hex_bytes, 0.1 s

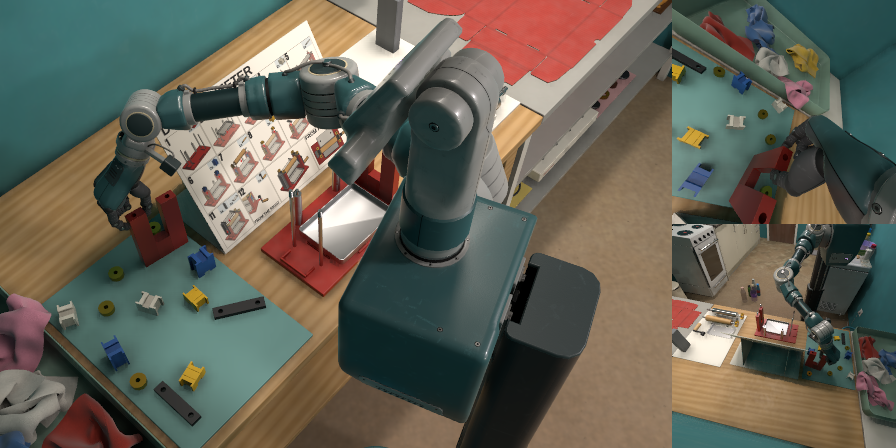R -371 1073 825, 10 99 9, -77 14 -63, 17, tips 15 24 124, 16 67 125, 6 44 68, -10 40 60, -21 40 54. Base. Camera 1220, 0 80 60, 100 0 0

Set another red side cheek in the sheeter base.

7FB7F67F4800800800FB080080080080080080080080080080180D7ED800800800800800800
